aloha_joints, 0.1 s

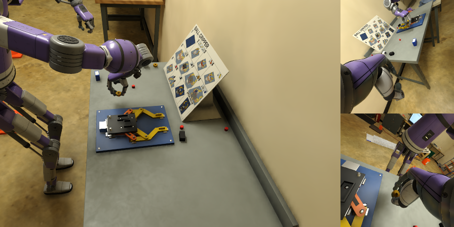R joints 102 32 -102 65 119 -95 -131, 467 -183 911, 1 1 -100, -94 33 -1, 17, tips 15 29 124, 24 61 125, 6 62 125, -10 43 56. L joints 111 102 -110 129 94 -41 -26, 327 311 957, -1 0 -100, -70 72 1, 17, tips 17 -25 107, 17 -69 108, 6 -44 74, -10 -40 66. Torso joints 476. Base. Camera 454 -982 1575, 23 68 -70, 97 -22 10
[1.935, 1.781, -1.928, 2.248, 1.635, -0.708, -0.458, 0.17, 0.017, -0.025, 0.107, 0.017, -0.069, 0.108, 0.006, -0.044, 0.074, -0.010, -0.040, 0.066, 1.772, 0.556, -1.778, 1.135, 2.074, -1.654, -2.280, 0.18, 0.015, 0.029, 0.124, 0.024, 0.061, 0.125, 0.006, 0.062, 0.125, -0.010, 0.043, 0.056, 0.476, 0.000, 0.000, 0.000]

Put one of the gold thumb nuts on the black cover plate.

[1.934, 1.781, -1.928, 2.248, 1.634, -0.708, -0.458, 0.17, 0.018, -0.024, 0.106, 0.017, -0.069, 0.108, 0.006, -0.044, 0.075, -0.010, -0.041, 0.065, 1.804, 0.638, -1.824, 1.252, 1.970, -1.743, -2.492, 0.02, 0.016, 0.048, 0.118, 0.023, 0.054, 0.122, 0.006, 0.051, 0.121, -0.010, 0.043, 0.056, 0.476, 0.000, 0.000, 0.000]
